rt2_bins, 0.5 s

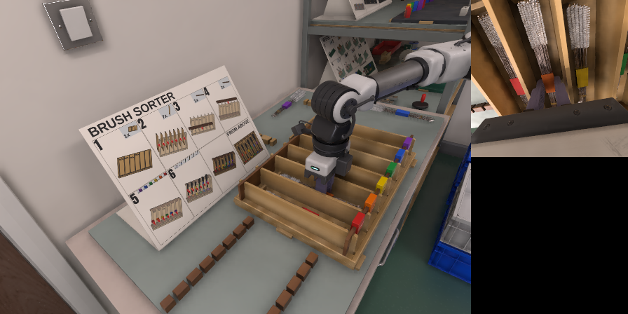R 587 0 862, 0 0 -100, 0 -100 0, 20. Base. Camera 404 451 1308, 58 -58 -58, -75 -65 -10

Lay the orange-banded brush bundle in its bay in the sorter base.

0 128 128 122 128 128 128 176 128 128 128
